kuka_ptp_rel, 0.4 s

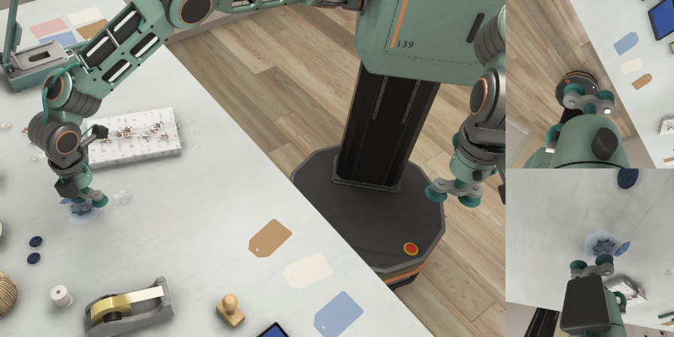R joints 114 38 -27 58 -22 -51 -22, 523 -661 787, 1 7 -100, -9 -99 -7, 40. L joints 137 -8 46 78 48 -55 -2, 553 -11 1013, 0 0 -100, 0 -100 0, 40. Torso joints 581. Camera 1004 -238 1554, -63 -11 -77, -19 98 2

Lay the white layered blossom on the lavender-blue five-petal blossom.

R: PTP_REL {A1 12.13, A2 -8.39, A3 -9.22, A4 17.34, A5 -2.33, A6 5.01, A7 1.05}
L: PTP_REL {A1 0.04, A2 -0.29, A3 -0.12, A4 -0.41, A5 0.04, A6 -0.36, A7 -0.11}
SET_torso({t1 -1.3})
